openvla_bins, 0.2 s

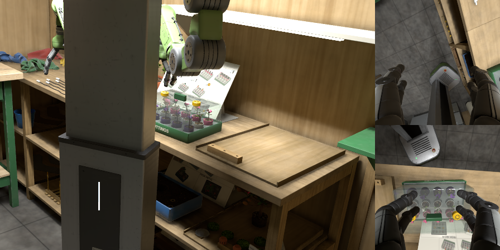R -110 -181 1714, -7 94 34, -77 -27 58, 79, tips 18 -47 147, 18 47 147, -18 47 147, -18 -47 147. L -510 -226 1755, -7 94 33, 93 -5 36, 126, tips 18 74 147, 18 -74 147, -18 -74 147, -18 74 147. Base. Camera 1473, 8 -94 -33

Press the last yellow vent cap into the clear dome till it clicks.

125 128 113 128 128 128 173 128 127 128 128 130 128 128 130 128 128 126 128 128 128 128 128 128 128 255 128 128 128 128 128 128 128 128 128 128 128 128 128 128 128
